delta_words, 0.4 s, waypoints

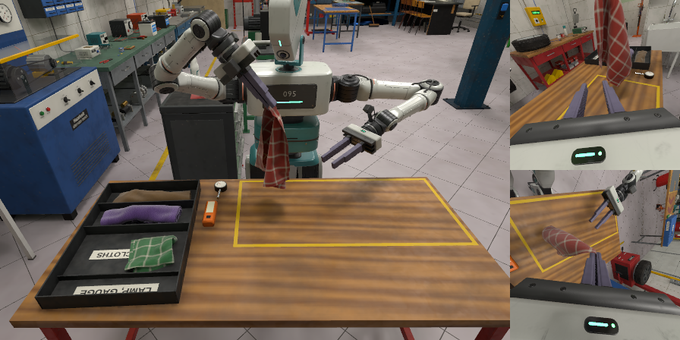R 36 308 837, 63 77 -11, 69 -62 -38, 2. L 232 523 878, -81 31 -50, -52 0 85, 37. Base. Camera 1535, -1 53 85, 100 2 0

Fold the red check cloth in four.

R down 2 away 2 ccw 14 close 2 B500500500
